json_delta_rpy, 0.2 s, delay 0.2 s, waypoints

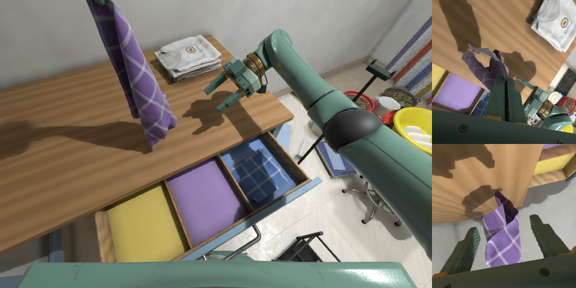R 557 3 920, -41 79 -46, -88 -47 0, 70. L 499 170 1182, 35 -1 -94, 72 -63 28, 2. Base. Head 0 57. Camera 172 0 1275, 54 0 -84, 0 -100 0

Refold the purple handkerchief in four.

{"right": {"position": {"x": -6.0, "y": 4.0, "z": 0.0}, "rotation": {"roll": 0.5, "pitch": 0.5, "yaw": 0.0}}, "left": {"position": {"x": -4.0, "y": 2.0, "z": 0.0}, "rotation": {"roll": 6.3, "pitch": 1.0, "yaw": -16.8}, "grip": 0.01}, "base": {"forward": -0.4, "left": -0.2, "turn_left": 0.0}}
